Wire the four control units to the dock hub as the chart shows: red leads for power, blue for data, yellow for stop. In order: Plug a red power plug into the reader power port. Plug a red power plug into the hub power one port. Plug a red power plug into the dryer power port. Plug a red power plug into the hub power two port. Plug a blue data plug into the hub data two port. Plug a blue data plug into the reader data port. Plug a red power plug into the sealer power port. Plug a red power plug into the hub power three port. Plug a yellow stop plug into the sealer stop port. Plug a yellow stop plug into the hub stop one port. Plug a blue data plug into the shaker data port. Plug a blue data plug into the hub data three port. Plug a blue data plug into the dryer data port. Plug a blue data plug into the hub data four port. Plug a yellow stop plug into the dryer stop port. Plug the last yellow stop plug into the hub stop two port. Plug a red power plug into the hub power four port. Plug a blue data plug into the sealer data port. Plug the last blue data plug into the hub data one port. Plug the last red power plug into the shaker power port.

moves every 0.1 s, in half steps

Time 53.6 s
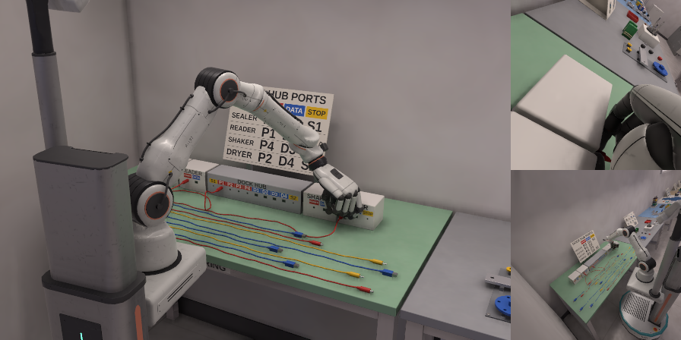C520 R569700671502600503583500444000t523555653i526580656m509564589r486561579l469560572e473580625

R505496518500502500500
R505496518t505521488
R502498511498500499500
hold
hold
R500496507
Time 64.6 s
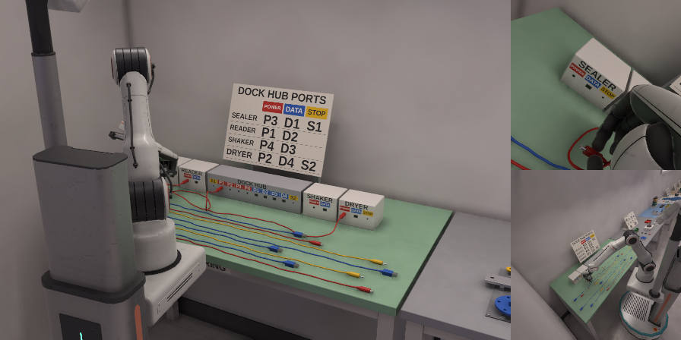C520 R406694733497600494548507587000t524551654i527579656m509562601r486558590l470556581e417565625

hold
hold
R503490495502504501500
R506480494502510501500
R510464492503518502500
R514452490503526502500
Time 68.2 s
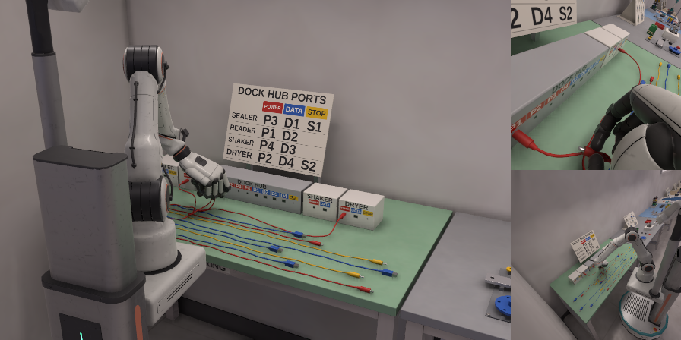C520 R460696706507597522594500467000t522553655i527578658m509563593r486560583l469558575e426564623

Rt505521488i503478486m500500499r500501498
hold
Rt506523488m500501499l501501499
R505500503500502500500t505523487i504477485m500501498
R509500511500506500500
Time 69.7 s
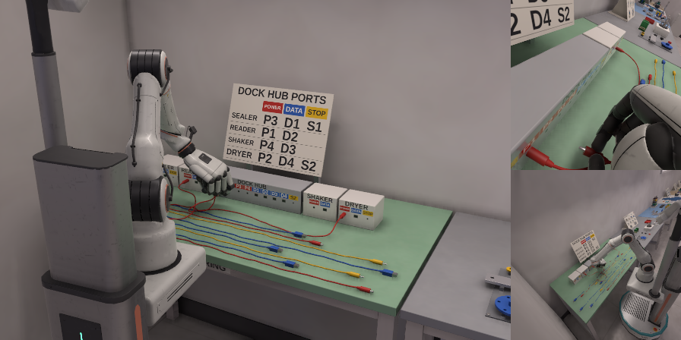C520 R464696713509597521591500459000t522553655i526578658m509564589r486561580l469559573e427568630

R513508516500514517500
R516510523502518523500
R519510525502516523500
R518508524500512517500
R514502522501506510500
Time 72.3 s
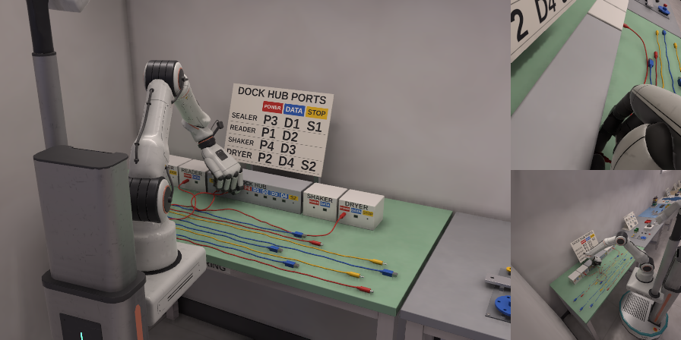C520 R472699727495597522578518441000t521554654i526578658m509564589r486561580l469559573e435577642

Rt499500500i500499500
Rt500499500i500501500
Rt500498500i499502500
Rt500498499i499502499
Rt500497500i499502500
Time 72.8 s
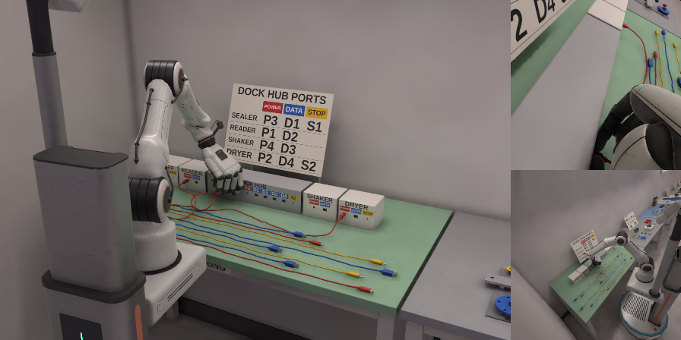C520 R471699727495598521578518440000t521551655i526581658m509564589r486561580l469559573e435577642

Rt501494500i499507499m500499506r500497504l500499502
Rt502497500m500499508r500498504l501497508
Ri500503499m500500508r500498509l500499506
Rt502501500m500500508r500499507l501499503
R501498496m500500503r500500505l501500502
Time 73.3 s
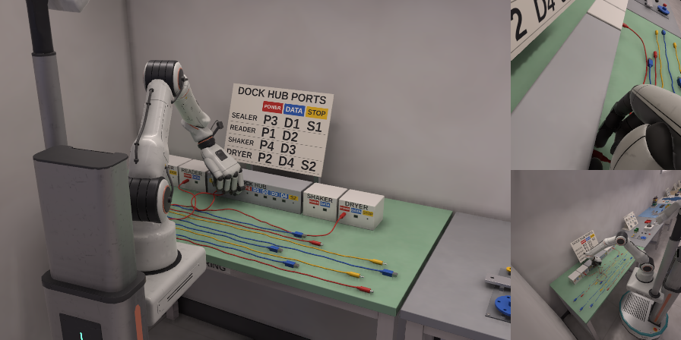C520 R471699727495598521578517440006t523547654i525587657m509563599r486558589l469557579e434577642

R497498493i500499500m500500503r500500503l501500502
R493496488m499500503r500500503l500500502
R488494482l500500502
R483488474m500500503r500499502l500500502
R477478466m500500502l501500502
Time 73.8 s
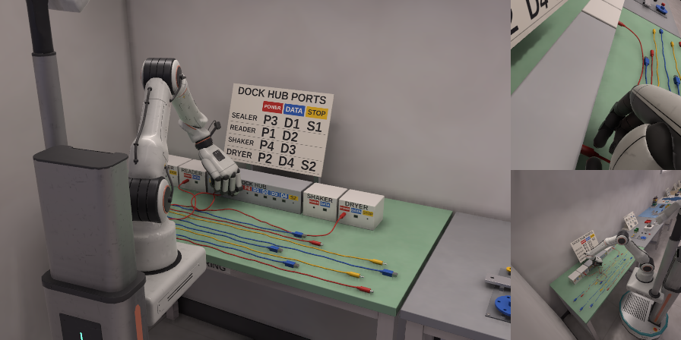C520 R469698724495597522578518441005t524548654i525586657m509562604r486558593l469556583e433574639

R475466459500502500500
R479458452500506500500l501499501
R494462448497512501500
R517470446496520499500
R540482445493528500500
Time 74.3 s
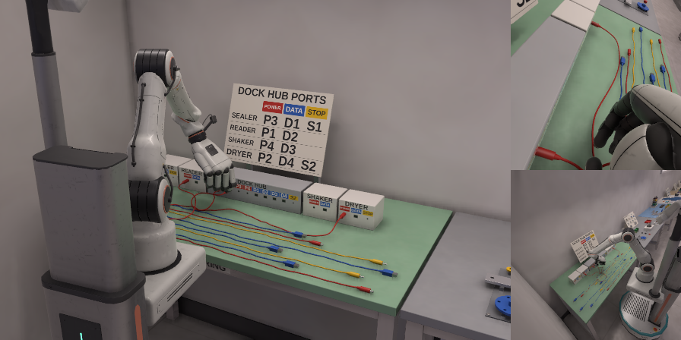C520 R466689711497598522573517434005t524548654i525586657m509562605r486557594l470555584e432567628

R555490443493534500500
R562496443493538500500
R564496444493538500500
R565498443493538500500
R564498444493538503500
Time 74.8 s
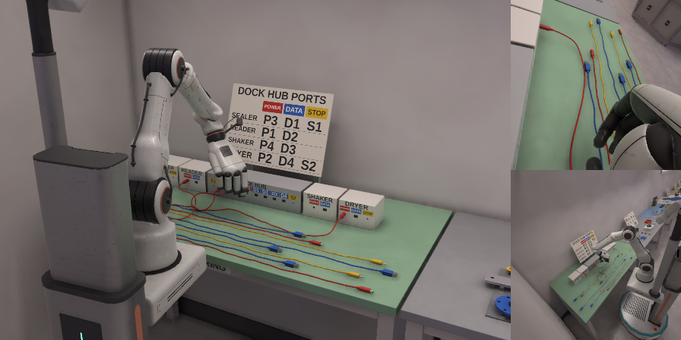C520 R482687696503599516547513413005t524548654i525586657m509562605r486557594l470555584e438567627

R564498444493538503500
R567496444493538500500
R565496443493538500500
R565496443493538503500
R564498444493538503500
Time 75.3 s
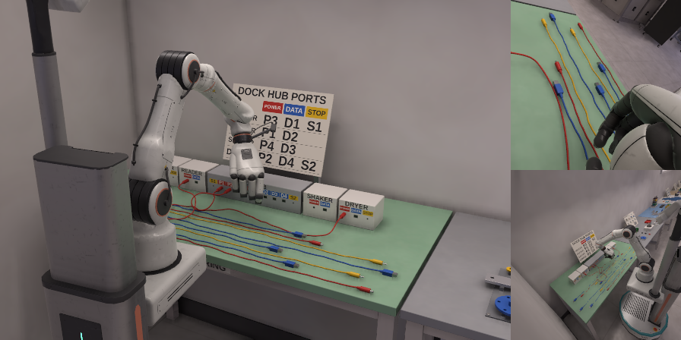C520 R500687681505599510513509401005t524548654i525586657m509562605r486557594l470555584e448569626

R563498446493538503500
R563500446494538501500
R560504446496536502500
R557514451495538504500
R552524455495538504500
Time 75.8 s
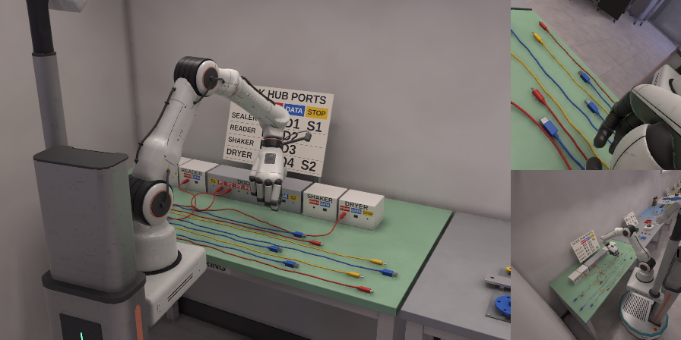C520 R517688666504600504477504403005t524548654i525586657m509562605r486557594l470555584e461573626

R544532460495536504500
R537532467498532503500
R528528476499526502500
R518518481499516502500
R511508488500508500500
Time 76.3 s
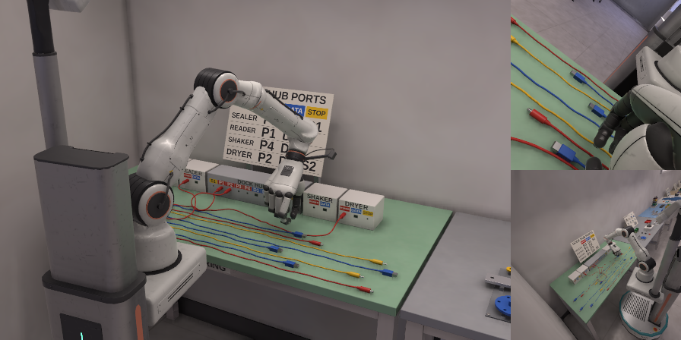C520 R526696658500600500452500412005t524548654i525586657m509562605r486557594l470555584e473581627

R503502495
hold
hold
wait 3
R497498498
hold
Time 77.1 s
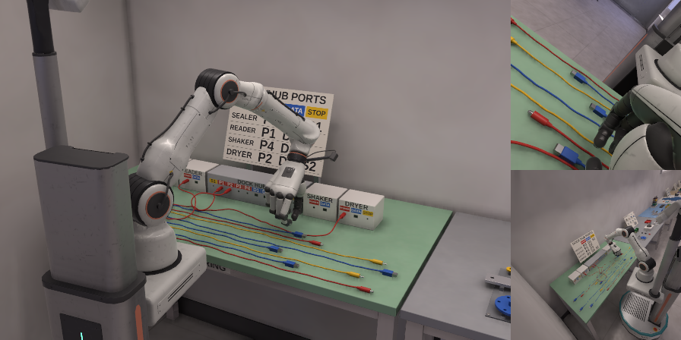C520 R527696658501600500451501413005t524548654i525586657m509562605r486557594l470555584e473581627

hold
hold
R501504498t500498500i500501499
R505510496
R511518491
R515524488
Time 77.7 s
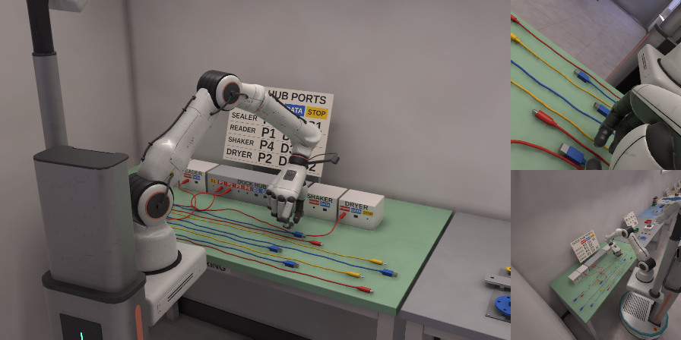C520 R528700657501600500451500413008t524546655i525587656m509562605r486557594l470555584e474582628

R514528490
R510528492
R504522493
R501518496
R499510497
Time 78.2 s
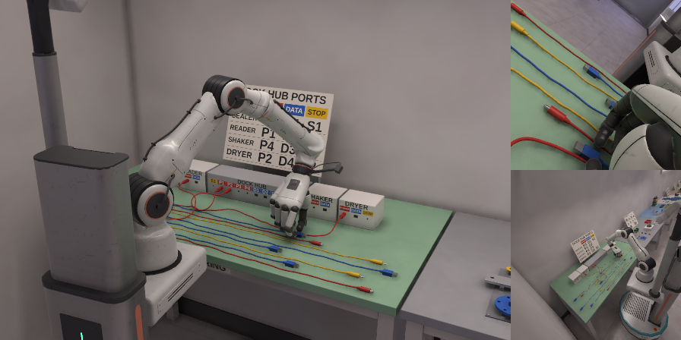C520 R531706656500600500451500413008t524546655i525587656m509562605r486557594l470555584e477586629

R499506497
hold
hold
hold
Rt500506500i500496501
hold
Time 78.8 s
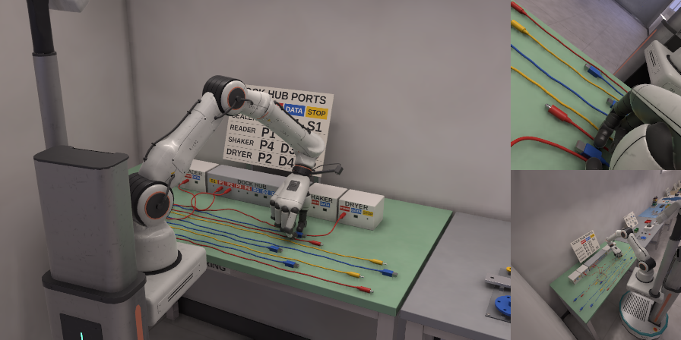C520 R531707655501600500451501413004t524549655i525586657m509562605r486557594l470555584e478586629

Ri500495500
Rt500498500i500499499
Rt501507496i502490495m500500498r500500498l500500499
Rt503517491i504482490m500500495r500500496l500500496
Rt504524487i505477486r500500496l501501496
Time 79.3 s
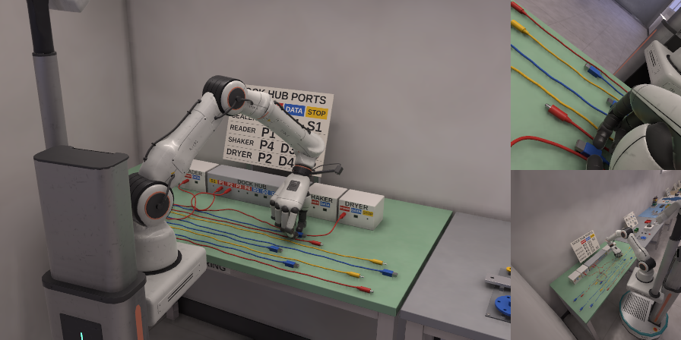C520 R531707656501600500451501413000t525551654i527582656m509562601r486557591l470556582e478586629

Rt503523488i504478487m500500495r500500496l501501496
Rm500500496r500500496l501501496
Rm500500496r500500496
Rm500500496r500501496l500501497
Rm500500496r499501496l500501497
